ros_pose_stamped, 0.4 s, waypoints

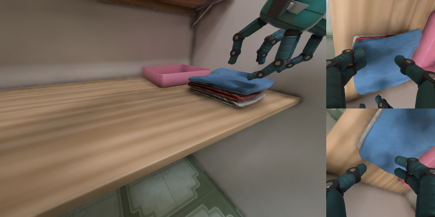R 568 -318 916, 32 32 -89, 14 91 38, 48, tips 0 -33 146, 12 32 147, -12 32 146. L 500 -195 914, 41 19 -89, 72 54 44, 48, tips 0 33 145, 12 -32 146, -12 -32 147. Base. Head 2 28. Camera 189 3 952, 88 3 -47, 3 -100 0
right_pose: {position: {x: 0.5680, y: -0.3183, z: 0.9157}, orientation: {x: 0.102, y: 0.967, z: 0.179, w: 0.148}}
right_gripper: {position: 0.0480}
right_thumb: {thumb_x: 0.0000, thumb_y: -0.0331, thumb_z: 0.1456}
right_index: {index_x: 0.0115, index_y: 0.0322, index_z: 0.1467}
right_middle: {middle_x: -0.0115, middle_y: 0.0317, middle_z: 0.1464}
left_pose: {position: {x: 0.4996, y: -0.1947, z: 0.9143}, orientation: {x: 0.445, y: 0.866, z: 0.181, w: 0.142}}
left_gripper: {position: 0.0483}
left_thumb: {thumb_x: 0.0000, thumb_y: 0.0332, thumb_z: 0.1454}
left_index: {index_x: 0.0115, index_y: -0.0323, index_z: 0.1463}
left_middle: {middle_x: -0.0115, middle_y: -0.0322, middle_z: 0.1468}
base: {forward: 0.0000, left: 0.0000, turn_left: 0.000}
head: {pan: 0.034, tilt: 0.489}

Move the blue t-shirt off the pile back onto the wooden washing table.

right_pose: {position: {x: 0.5563, y: -0.3223, z: 0.9046}, orientation: {x: 0.308, y: 0.918, z: 0.220, w: 0.117}}
right_gripper: {position: 0.0479}
right_thumb: {thumb_x: 0.0000, thumb_y: -0.0333, thumb_z: 0.1456}
right_index: {index_x: 0.0115, index_y: 0.0323, index_z: 0.1466}
right_middle: {middle_x: -0.0115, middle_y: 0.0320, middle_z: 0.1465}
left_pose: {position: {x: 0.4834, y: -0.2081, z: 0.9062}, orientation: {x: 0.447, y: 0.860, z: 0.192, w: 0.153}}
left_gripper: {position: 0.0486}
left_thumb: {thumb_x: 0.0000, thumb_y: 0.0336, thumb_z: 0.1453}
left_index: {index_x: 0.0115, index_y: -0.0324, index_z: 0.1462}
left_middle: {middle_x: -0.0115, middle_y: -0.0324, middle_z: 0.1467}
base: {forward: 0.0000, left: 0.0001, turn_left: 0.000}
head: {pan: 0.033, tilt: 0.489}
